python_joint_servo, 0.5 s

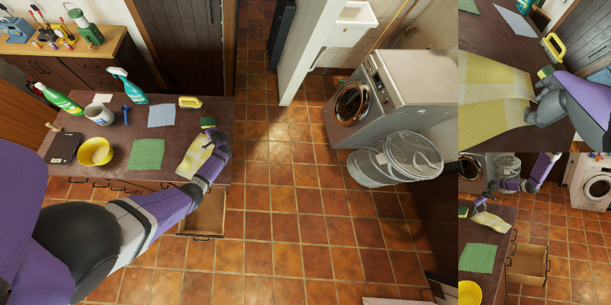R joints -63 11 67 -47 -46 -14, 62 476 607, 0 1 -100, -51 86 1, 43, tips 19 31 120, 21 104 119, 3 74 126, -13 102 120, -28 95 102. Torso joints 590. Base. Camera 197 56 1476, -2 36 -93, 100 6 0
arm.servo_j([-1.093, 0.200, 1.178, -0.828, -0.798, -0.248])
arm.gripper.move(0.043)
arm.move_thumb(0.019, 0.031, 0.120)
arm.move_index(0.021, 0.104, 0.119)
arm.move_middle(0.003, 0.074, 0.126)
arm.move_ring(-0.013, 0.102, 0.120)
arm.move_little(-0.028, 0.095, 0.102)
torso.move(0.590)
base.move(0.000, 0.000, 0.000)

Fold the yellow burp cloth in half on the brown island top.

arm.servo_j([-1.096, 0.201, 1.169, -0.822, -0.806, -0.251])
arm.gripper.move(0.035)
arm.move_thumb(0.019, 0.030, 0.121)
arm.move_middle(0.004, 0.058, 0.123)
